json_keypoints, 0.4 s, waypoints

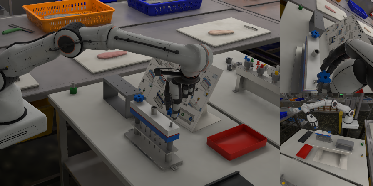R 462 -516 1087, -2 0 -100, 60 80 -1, 32, tips 22 39 177, 34 92 178, 9 93 178, -14 61 79, -31 60 72. Base. Camera -518 -1332 1811, 62 63 -46, 72 -69 4
{"arm": {"points": [464.9, -516.5, 1206.9, 446.4, -536.9, 1087.2, 478.0, -495.3, 1086.6], "thumb": [21.7, 38.9, 176.9], "index": [33.9, 92.0, 178.2], "middle": [9.0, 93.0, 177.9], "ring": [-14.2, 60.7, 79.3], "little": [-31.1, 59.5, 71.9]}, "base": [0.0, 0.0, 0.000]}

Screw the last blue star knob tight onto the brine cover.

{"arm": {"points": [464.4, -514.5, 1198.2, 450.5, -528.9, 1078.4, 472.9, -499.4, 1078.0], "thumb": [22.0, 49.4, 174.8], "index": [32.9, 86.1, 177.0], "middle": [9.0, 88.7, 176.6], "ring": [-14.7, 60.4, 79.6], "little": [-30.4, 59.2, 72.2]}, "base": [0.1, 0.0, 0.000]}
